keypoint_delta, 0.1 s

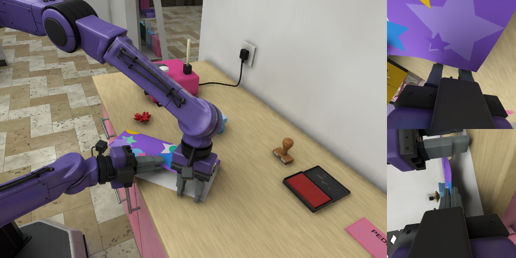R -62 477 474, 89 19 42, -10 97 -24, 5. L 23 502 399, -5 99 -13, 93 0 -38, 36. Camera 517, 4 60 80, 100 -7 0

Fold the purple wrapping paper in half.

R501500500499506498500496500 L500503499504500498495500502
